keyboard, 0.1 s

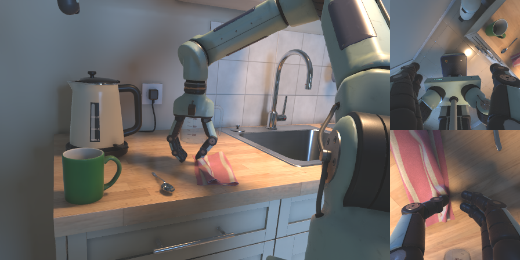R 5 263 827, 0 100 0, -99 0 13, 24, tips 0 -24 176, 15 23 178, -15 23 178. L -192 -65 308, 0 100 0, 35 0 94, 152, tips 0 92 177, 15 -91 178, -15 -91 178. Camera 290, 1 23 97, 100 -6 0

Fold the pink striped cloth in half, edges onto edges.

R> s7
